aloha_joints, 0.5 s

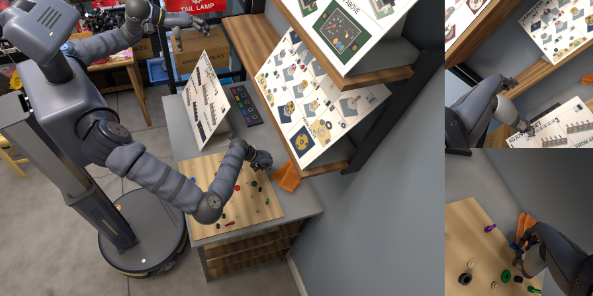R joints 41 53 -65 93 21 -62 56, 566 -355 57, -2 -24 -97, 99 -14 1, 0, tips 18 36 106, 19 54 108, 7 44 67, -10 42 60, -22 41 54. L joints 73 25 -41 125 42 -100 47, 511 45 491, 38 -16 -91, -85 34 -41, 96, tips 15 12 123, 21 -106 124, 4 -106 125, -13 -107 122, -28 -104 102. Torso joints 789. Base. Camera 74 -769 1082, 33 48 -81, 82 -57 -1
[1.270, 0.429, -0.715, 2.183, 0.734, -1.745, 0.813, 1.00, 0.015, 0.012, 0.123, 0.021, -0.106, 0.124, 0.004, -0.106, 0.125, -0.013, -0.107, 0.122, -0.028, -0.104, 0.102, 0.720, 0.919, -1.140, 1.625, 0.363, -1.087, 0.985, 0.00, 0.018, 0.036, 0.106, 0.019, 0.054, 0.108, 0.007, 0.044, 0.067, -0.010, 0.042, 0.060, -0.022, 0.041, 0.054, 0.789, 0.000, 0.000, 0.000]

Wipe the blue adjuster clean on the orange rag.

[1.269, 0.430, -0.715, 2.183, 0.733, -1.744, 0.813, 1.00, 0.015, 0.012, 0.123, 0.021, -0.106, 0.124, 0.004, -0.106, 0.125, -0.013, -0.107, 0.122, -0.028, -0.104, 0.102, 0.589, 0.957, -1.210, 2.004, 0.198, -1.184, 1.028, 0.00, 0.018, 0.041, 0.104, 0.019, 0.050, 0.106, 0.007, 0.044, 0.066, -0.010, 0.043, 0.058, -0.022, 0.041, 0.053, 0.790, 0.000, 0.000, 0.000]
